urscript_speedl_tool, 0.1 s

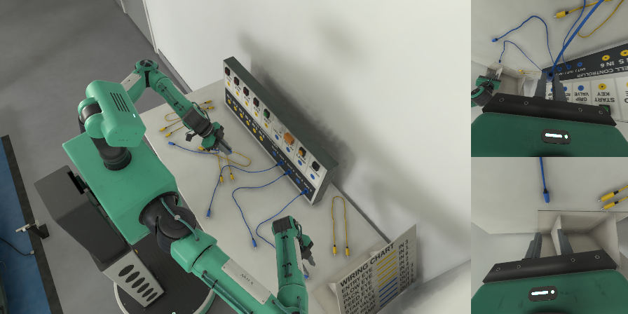R 276 1210 341, 48 77 -42, 65 1 76, 33. L -28 1090 787, 62 77 -17, 26 1 97, 13. Base. Camera 2127, 0 82 57, 100 0 0

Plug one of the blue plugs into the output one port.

speedl(in_tool([0.000, 0.000, 0.000, 0.00, 0.00, 0.00]), a=5) # right
rq_move(177) # right
speedl(in_tool([-0.014, 0.040, 0.125, -0.36, 0.01, -0.46]), a=5) # left
rq_move(255) # left
set_base([0.000, 0.000, 0.00])
